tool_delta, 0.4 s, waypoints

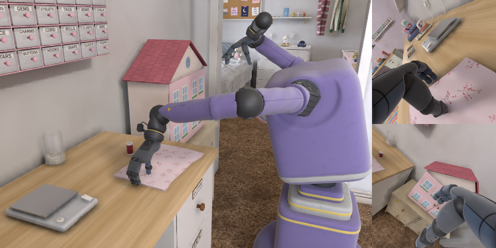R 235 204 1416, 0 100 0, -93 0 37, 83, tips 17 -11 104, 26 92 107, 7 92 107. L -144 489 890, 1 100 -1, 45 1 90, 57, tips 17 -4 106, 26 -76 107, 7 -76 107. Camera 507, 0 33 94, 100 1 0

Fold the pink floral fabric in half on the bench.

R500500500500500500500 L500500501500500500501t500500500i500500500m500500500
